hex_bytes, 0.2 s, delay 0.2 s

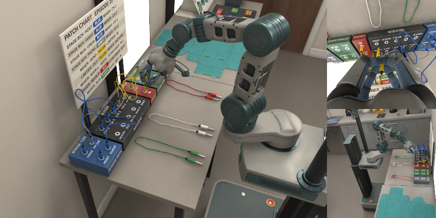R -46 709 922, -48 87 11, -85 -43 -32, 10, tips 0 -8 157, 10 0 158, 0 20 156, -19 0 156. Base. Camera 1758, 1 68 73, 100 -2 0

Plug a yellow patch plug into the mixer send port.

7E67D28D077971C748FFF800800800800800800800800800800800800800800800
